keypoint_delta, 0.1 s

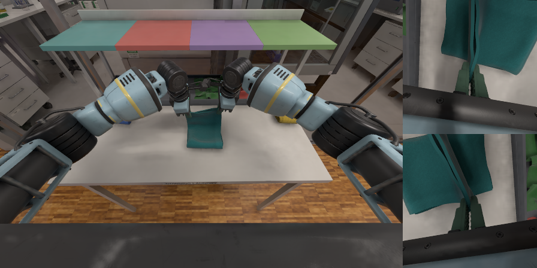R 78 428 471, -16 96 24, -1 -24 97, 5. L -54 428 449, 16 96 23, 0 24 -97, 5. Base. Head 0 52. Camera 1337, 0 78 62, 100 0 0

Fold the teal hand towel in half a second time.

R501517514500499504500501496 L499517517500499505500501495 E500500
